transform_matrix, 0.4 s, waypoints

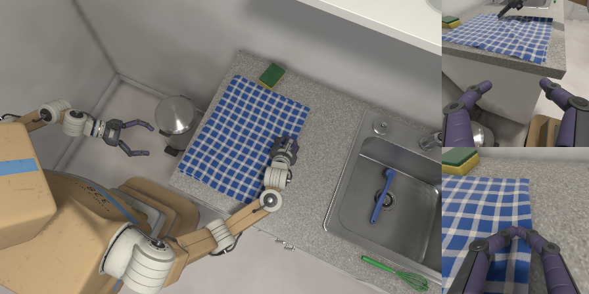R 569 -477 924, 82 0 -57, 0 -100 0, 0, tips 0 -5 146, 0 6 147. L 326 -30 975, 30 -83 -47, -94 -34 0, 72, tips 0 45 146, 0 -44 147. Camera 142 -389 1956, 27 12 -96, 43 -90 1
right matrix: 0.572 0.004 0.820 0.569 0.005 -1.000 0.002 -0.477 0.820 0.003 -0.572 0.924; gripper: 0.000; thumb: 0.000 -0.005 0.146; index: 0.000 0.006 0.147
left matrix: 0.158 -0.941 0.298 0.326 -0.446 -0.337 -0.829 -0.030 0.881 -0.002 -0.473 0.975; gripper: 0.072; thumb: 0.000 0.045 0.146; index: 0.000 -0.044 0.147

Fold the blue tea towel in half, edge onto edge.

right matrix: 0.576 0.006 0.818 0.570 0.003 -1.000 0.005 -0.495 0.818 0.000 -0.576 0.923; thumb: 0.000 0.006 0.141; index: 0.000 -0.010 0.139
left matrix: 0.157 -0.942 0.295 0.326 -0.447 -0.335 -0.829 -0.030 0.880 -0.002 -0.474 0.975
